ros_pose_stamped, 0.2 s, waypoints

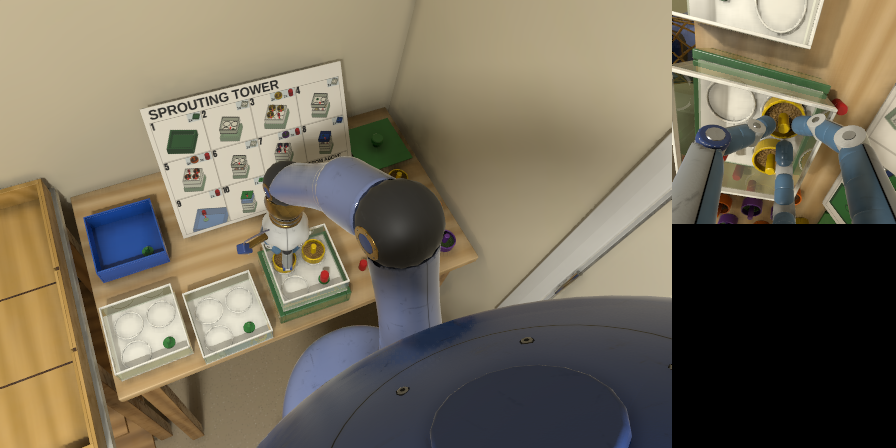R 408 68 95, 0 0 -100, 96 -30 0, 20, tips 0 -18 147, 15 9 147, -15 9 147. Base. Camera -35 242 1047, 42 -27 -86, -41 -91 9
pose: {position: {x: 0.4078, y: 0.0678, z: 0.0950}, orientation: {x: 0.805, y: 0.593, z: 0.002, w: 0.001}}
gripper: {position: 0.0196}
thumb: {thumb_x: 0.0000, thumb_y: -0.0180, thumb_z: 0.1466}
index: {index_x: 0.0153, index_y: 0.0087, index_z: 0.1465}
middle: {middle_x: -0.0153, middle_y: 0.0092, middle_z: 0.1467}
base: {forward: 0.0000, left: 0.0000, turn_left: 0.000}

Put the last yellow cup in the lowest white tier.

pose: {position: {x: 0.4164, y: 0.0451, z: 0.1198}, orientation: {x: 0.787, y: 0.618, z: -0.002, w: 0.000}}
index: {index_x: 0.0149, index_y: 0.0085, index_z: 0.1465}
middle: {middle_x: -0.0155, middle_y: 0.0092, middle_z: 0.1467}
